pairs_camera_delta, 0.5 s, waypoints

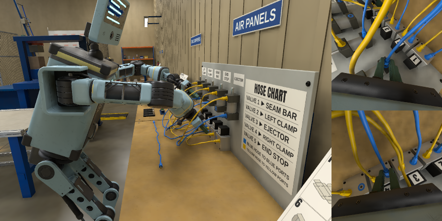R 224 110 1139, 64 63 44, -11 -50 86, 14. L 199 -85 1306, 70 62 -34, -3 50 86, 14. Base. Camera 466, -3 -97 -26

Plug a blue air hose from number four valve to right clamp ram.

R: position x=+6 y=+0 z=+2 grip=-14 | L: position x=+6 y=-1 z=+0 rotation rx=+0.0 ry=+0.0 rz=-0.1 grip=-14 | base forward=+0 left=+0 turn_left=+0.0
